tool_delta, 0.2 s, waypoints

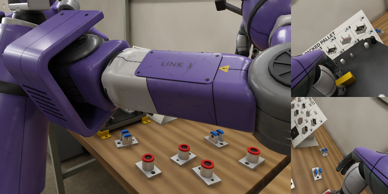R 247 145 568, 0 100 0, 33 1 94, 47, tips 15 16 125, 24 78 126, 7 78 126, -10 41 66. L -189 192 948, 0 100 1, -78 1 -62, 11, tips 15 -35 124, 23 -61 125, 6 -61 125, -10 -43 55. Base. Camera 451, 0 36 93, 100 0 0

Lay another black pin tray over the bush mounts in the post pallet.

R500500500500500500501t500499500r500500500 L521498507500500500489t502483494i499508497m499508496r500500500 B500500500
